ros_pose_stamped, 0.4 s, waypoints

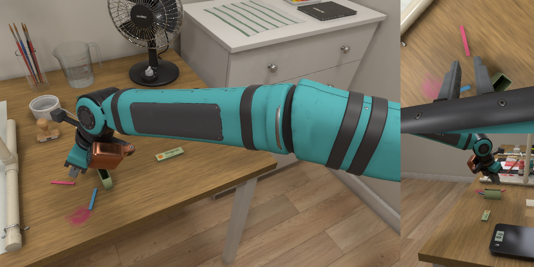R 801 578 70, 27 42 -87, 84 -54 0, 20. Camera 273 521 611, 64 -35 -68, -46 -89 3
pose: {position: {x: 0.8010, y: 0.5781, z: 0.0699}, orientation: {x: -0.847, y: -0.464, z: -0.227, w: 0.125}}
gripper: {position: 0.0203}

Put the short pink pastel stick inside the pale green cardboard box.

pose: {position: {x: 0.8157, y: 0.6036, z: 0.0157}, orientation: {x: -0.840, y: -0.478, z: -0.220, w: 0.129}}
